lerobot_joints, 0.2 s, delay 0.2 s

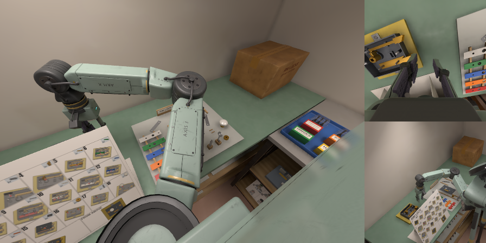R joints 44 101 -79 108 -77 97 -96, 683 91 115, 1 1 -100, -31 -95 -1, 37. Torso joints 616. Base. Head -30 48. Camera 224 -39 544, 58 -34 -74, -50 -87 0
{"j1.pos": 44.2, "j2.pos": 100.6, "j3.pos": -78.8, "j4.pos": 108.0, "j5.pos": -76.7, "j6.pos": 96.6, "j7.pos": -96.2, "grip.pos": 30, "t1.pos": 615.8, "forward.pos": 0.0, "left.pos": 0.0, "turn_left.pos": 0.0, "pan.pos": -30.0, "tilt.pos": 47.9}

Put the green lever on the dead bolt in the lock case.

{"j1.pos": 51.5, "j2.pos": 101.2, "j3.pos": -78.6, "j4.pos": 109.7, "j5.pos": -75.6, "j6.pos": 96.4, "j7.pos": -85.2, "grip.pos": 30, "t1.pos": 615.8, "forward.pos": -0.1, "left.pos": 0.0, "turn_left.pos": 0.0, "pan.pos": -30.0, "tilt.pos": 47.9}
